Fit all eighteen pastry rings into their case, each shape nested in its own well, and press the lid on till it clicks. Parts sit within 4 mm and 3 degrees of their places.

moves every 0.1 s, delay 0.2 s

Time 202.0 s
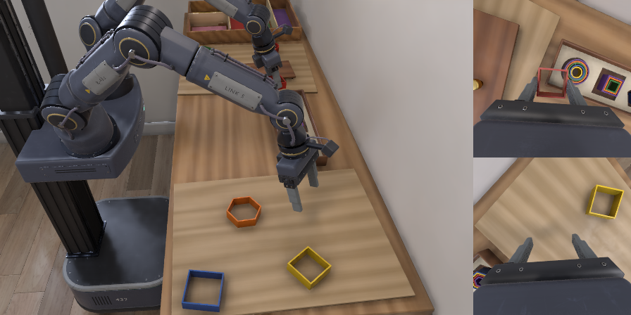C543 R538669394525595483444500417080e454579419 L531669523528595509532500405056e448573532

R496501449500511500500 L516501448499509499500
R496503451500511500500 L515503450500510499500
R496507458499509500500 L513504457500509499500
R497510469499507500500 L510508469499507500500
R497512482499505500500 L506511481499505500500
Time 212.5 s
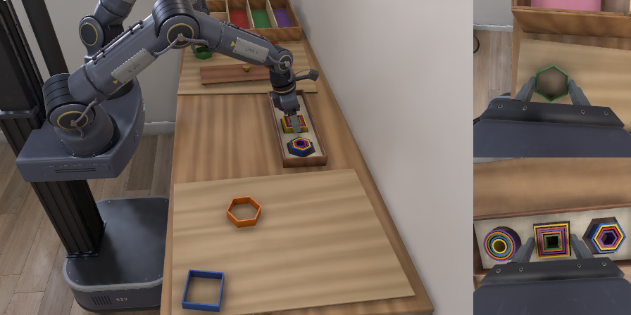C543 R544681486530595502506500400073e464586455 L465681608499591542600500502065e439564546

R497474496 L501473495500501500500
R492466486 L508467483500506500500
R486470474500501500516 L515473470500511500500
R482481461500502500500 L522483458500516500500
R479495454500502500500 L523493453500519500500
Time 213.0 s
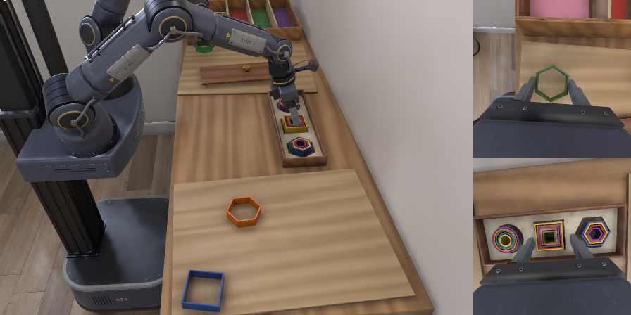C543 R542671482530595502506500400073e461581453 L467672604501591542600500496065e432559544

R478502450500502500500e485485467 L524498451500520500500
R477502448 L526498449500520500500
R478500451500502500500 L526498450500520500500
R478500452 L527499449500520500500
R478499452499502501500 L527499447499520499500
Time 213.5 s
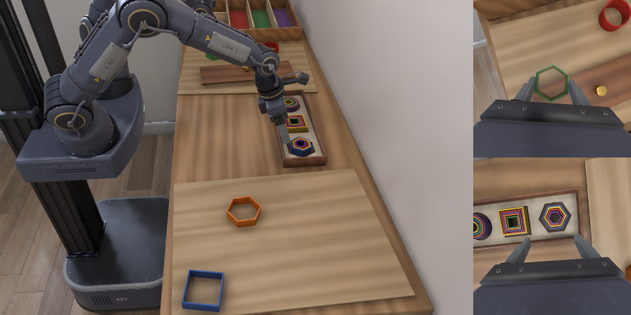C543 R531669458531595501503500400089e452571437 L480668579515591540593501464065e425557534

R479498453 L526498447499520499500
R479497453500502500500 L526498449499520500500
R479497453500502500500 L527499451500520500500
R479498451500502500500 L528500450500520500500
R479499450500502500500 L527500449499520500500
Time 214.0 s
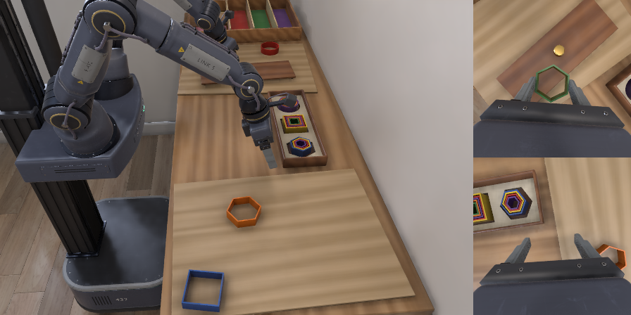C543 R520669433530595500500500400089e442566424 L494668552528591531574500433065e423558527

R477500450500502500500 L527501449499520500500
R476500452500502500500 L527501450499520499500
R476499452 L527500450500520499500
R477498452499502500500 L526497450500520499500
R477498453 L526498450500520500500
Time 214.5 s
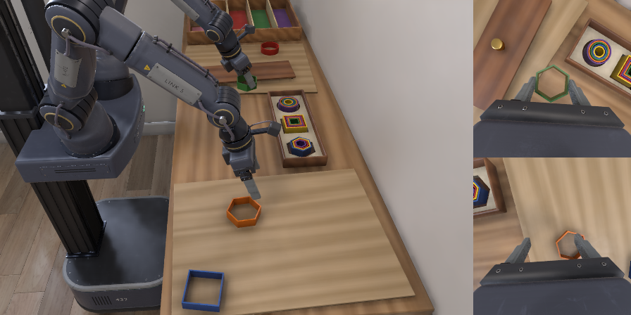C543 R508669407530595499497500400089e431563412 L509669525537591519545500411065e429562522

R478498453500502500500 L527499450499520500500
R480499454500502500500 L527500451499519500500
R480498454500502500500 L527500451499520499500
R479499454 L526500451499520499500
R478500453500502500500 L526500452499520499500
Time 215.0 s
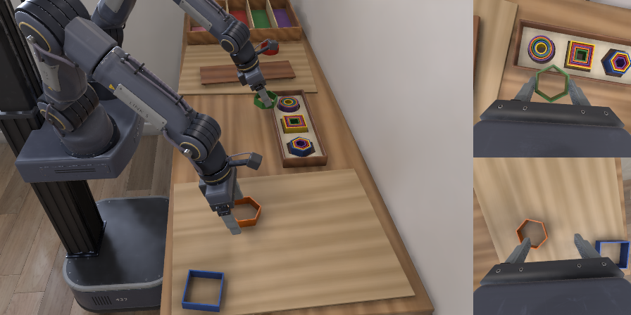C543 R497668382530595498494500400089e422564405 L523668498541591505511501401065e438569520

R478501454 L527499452500520500500
R479501454499502500500 L528499451500520500500
R480504456499502501500 L527501452499519499500
R481507460500502500500 L525504455499518499500
R485510470 L519507465500515499500
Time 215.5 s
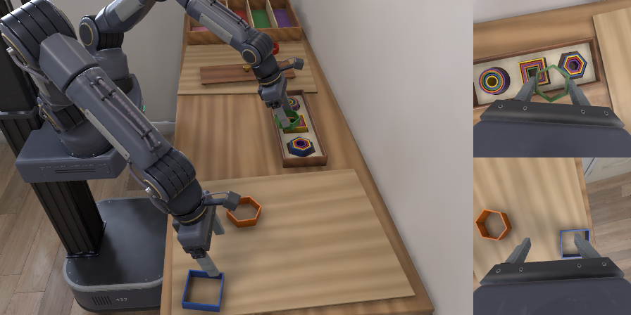C543 R487669358530595497491500400089e417566398 L537669472540591490475501403065e450583517

R491511482 L513510477500511499500
R495510493499501500500 L506510489499506499500
R497507498 L502508498499503500500
L499504501
hold
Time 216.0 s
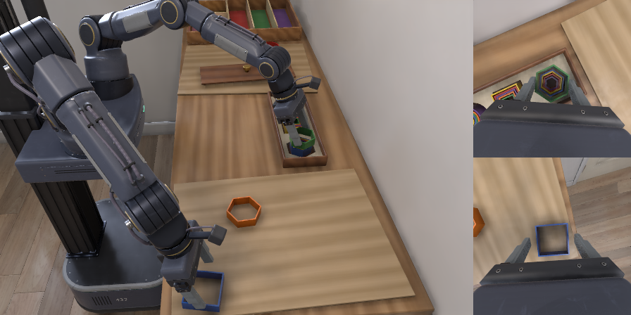C543 R481675346530595497489500401089e417571391 L545673458538591482456500410065e459601511

R499499501
hold
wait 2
R499499502 L499498502
R499498503 L498498503
hold
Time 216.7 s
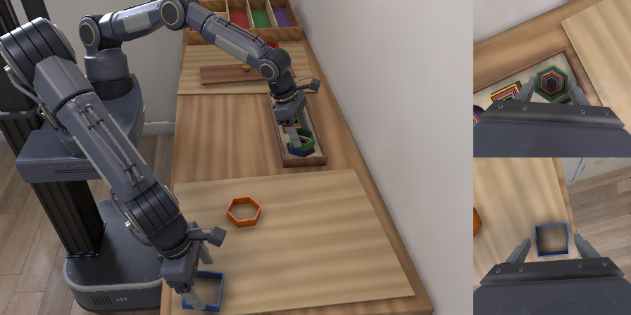C543 R481676346530595496488500401089e418572391 L545674458538591481455500410065e459602512

hold
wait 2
R499501501 L499500500
R499502500 L499501500500499500500
R498504500 L499502500
R498503500 L499503501
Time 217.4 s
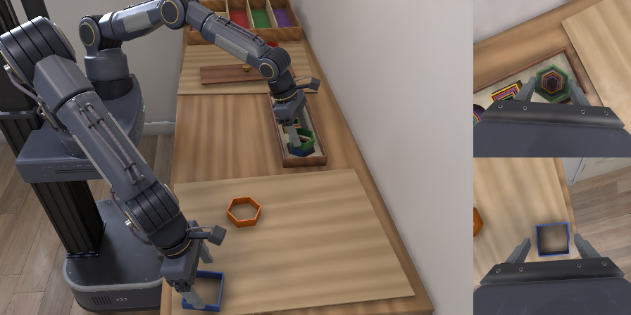C543 R481676347530595496489500401089e418572391 L545674459538591481455500410065e459601512

R497503501 L499503501
R498503501 L499504502
R498503500 L499504501
R499503500 L500505501500501500500
R499503500 L500505501
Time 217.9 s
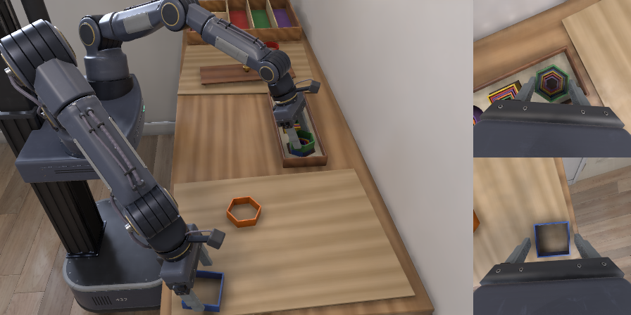C543 R481678346530595496489500401089e418573390 L545676458538591482456500410065e459602511

R499503501 L499505501
R499503501 L498504501
R499503502 L498504501
R499504501 L499505501
R499503501500499500480 L499505501500500500514
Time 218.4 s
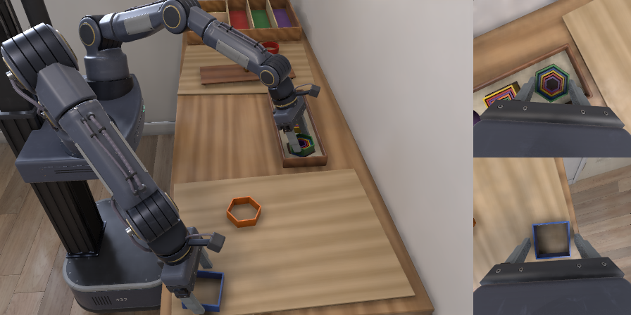C543 R481680346530595496489500401089e419574390 L545679458538591481455500410065e460604511

L499503501500500500508
R499500501500500500500 L498501500
hold
hold
hold
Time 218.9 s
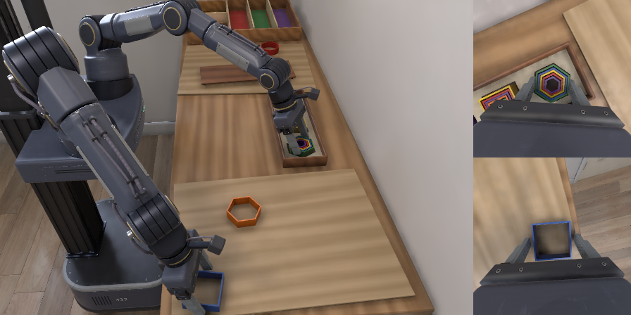C543 R481682346530595497489500401089e419575389 L545681458538591481456500410065e460605511

hold
hold
hold
hold
R499486501 L498485502
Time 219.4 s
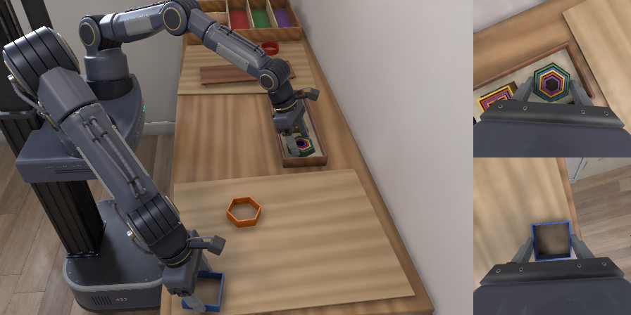C543 R481682346530595497489500401074e419575389 L545682458538591481455500410073e460605511

R499474504 L497472506
R504466515 L496467519500498500500
R511468530500499500500 L496473535500495500516
R520480544500498500500 L496484550500492501500
R524492551500498500500 L494493557501490501500
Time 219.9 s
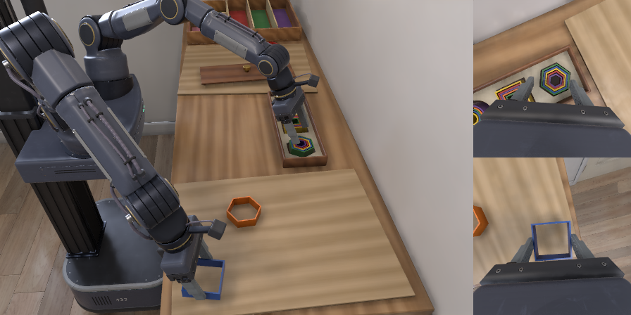C543 R482672350530595497489500401074e417570393 L544672463538591482457500410073e459598513

R524500551500498500500 L494498557501490502500
R522500549500498500500 L494497556500491502500
R521499551500498500500 L496498557500491501500
R520497554500498500500 L496499557501490501500
R521496555501498500500 L495499556501490502500
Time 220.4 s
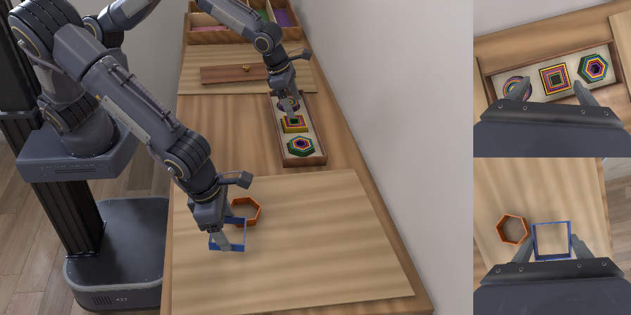C543 R494669375530595497492500400074e420565402 L542669492538592489473500404089e455584528

R521497554501498500500 L494498558500490502500
R522499554500498500500 L494497560500490502500
R522500553500498499500 L494498561500490501500
R522499554500498499500 L494499561500490501500
R521498552500498500500e520503516 L494500559500491502500
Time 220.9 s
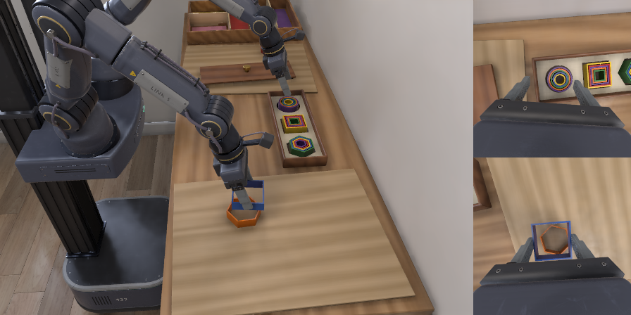C543 R506669403530595499496500400074e427563410 L540668521537593496490500400089e452577541

R521498554500498500500 L494501561501490502500
R521499553500498500500 L495501559501490501500
R522499551500498499500 L495499558500490501500
R523499548500498499500 L494496559500491502500
R522499548501498500500 L494496559500491502500
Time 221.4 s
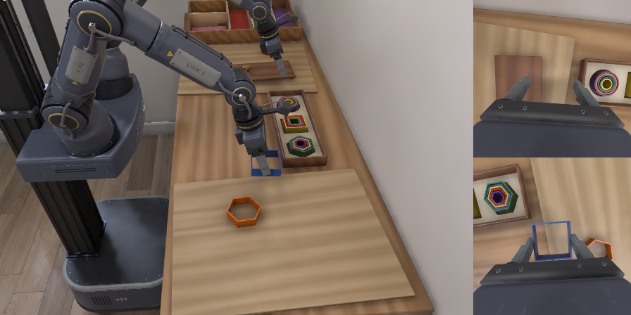C543 R518668430530595500499500400074e437564420 L538669552535593503508500400089e450574554

R522500549501498500500 L494497557500490501500
R522500552500498500500 L494499558500490501500
R522500553500498499500 L494500558500491501500
R521499553500498499500 L494501558499491501500
R520500553 L495501557499490501500
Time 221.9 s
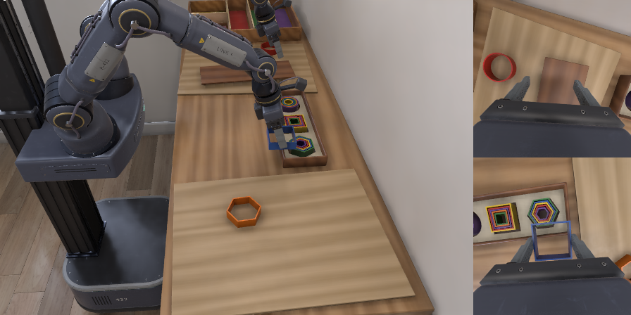C543 R530668456530595501503500400074e449569433 L536668583532595508525500403089e448576566

R520502552500498500500 L494503554500490501500
R519506548 L493507551500491501500
R514509536501498499500 L494511538500493501500
R508510523 L496513522500495501500
R504510510 L498511509
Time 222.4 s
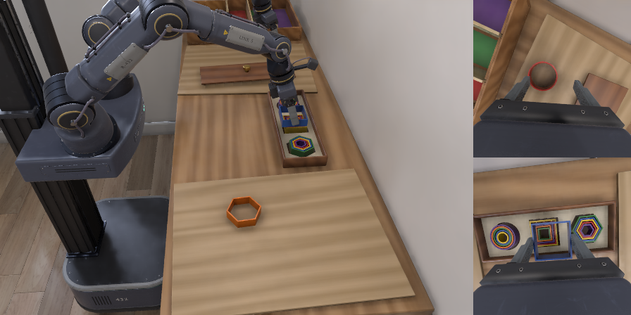C543 R542671482530596501505500400074e459579450 L533670612528595512541499409089e449582578

R501508503 L499509503
R500504499500500500500 L499505500
hold
L499499499500499500500
hold
